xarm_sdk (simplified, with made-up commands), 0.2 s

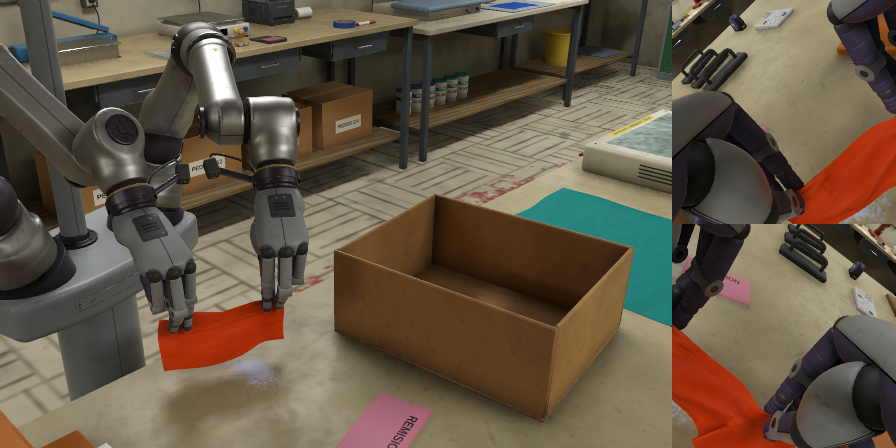R 517 -283 101, 5 0 -100, 90 -43 4, 0, tips 16 44 138, 23 59 139, 5 56 138, -11 28 71. L 593 -180 101, -2 -8 -100, -71 70 -4, 0, tips 17 -44 137, 23 -58 138, 6 -55 137, -11 -28 71. Camera 1109 -880 608, -46 78 -42, 86 50 0
right.set_servo_cartesian([517.0, -283.5, 101.1, 177.5, -1.0, 64.8])
right.set_gripper_position(0)
right.move_thumb(16.4, 43.5, 138.1)
right.move_index(23.0, 58.8, 139.0)
right.move_middle(5.5, 55.7, 138.3)
right.move_ring(-11.0, 28.0, 70.5)
left.set_servo_cartesian([593.0, -180.1, 101.1, -177.4, -4.0, -134.9])
left.set_gripper_position(0)
left.move_thumb(17.0, -43.6, 136.9)
left.move_index(23.0, -57.7, 138.1)
left.move_middle(5.5, -54.9, 137.1)
left.move_ring(-11.0, -28.0, 70.7)

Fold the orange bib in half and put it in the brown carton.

right.set_servo_cartesian([504.6, -273.4, 102.1, 181.5, -2.0, 67.0])
right.move_thumb(20.1, 75.7, 124.3)
right.move_index(21.9, 40.9, 131.6)
right.move_middle(5.5, 41.8, 130.1)
right.move_ring(-10.9, 27.3, 71.4)
left.set_servo_cartesian([577.0, -167.1, 101.5, -181.7, -4.3, -132.5])
left.move_thumb(20.0, -72.1, 124.3)
left.move_index(21.8, -42.4, 131.4)
left.move_middle(5.5, -43.6, 130.6)
left.move_ring(-10.9, -27.8, 71.1)
